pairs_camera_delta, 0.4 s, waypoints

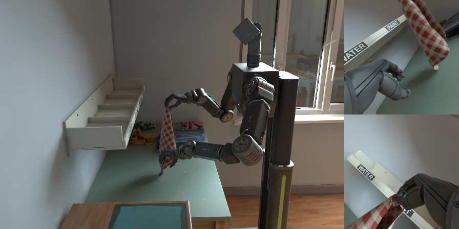R -22 -40 1662, -71 71 -3, -63 -65 -43, 0, tips 14 36 102, 17 49 104, 3 48 104, -10 45 102, -23 46 92. L -21 243 1515, -30 81 51, 74 53 -41, 30, tips 13 -18 105, 18 -61 105, 4 -61 105, -10 -61 102, -24 -62 92. Base. Camera 867, -2 -95 -31

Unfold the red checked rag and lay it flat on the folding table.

R: position x=-16 y=-37 z=-17 rotation rx=-1.5 ry=-2.7 rz=+4.1 thumb thumb_x=+0 thumb_y=+5 thumb_z=-2 index index_x=+0 index_y=-4 index_z=-1 middle middle_x=+0 middle_y=-1 middle_z=-1 ring ring_x=+0 ring_y=+0 ring_z=+0 little little_x=+0 little_y=+0 little_z=+0 | L: position x=+4 y=-1 z=-6 rotation rx=+0.9 ry=+0.6 rz=+1.3 grip=+1 thumb thumb_x=+0 thumb_y=+0 thumb_z=+0 index index_x=+0 index_y=+0 index_z=+0 middle middle_x=+0 middle_y=+0 middle_z=+0 ring ring_x=+0 ring_y=+0 ring_z=+0 little little_x=+0 little_y=+0 little_z=+0 | base forward=+0 left=+0 turn_left=+0.0
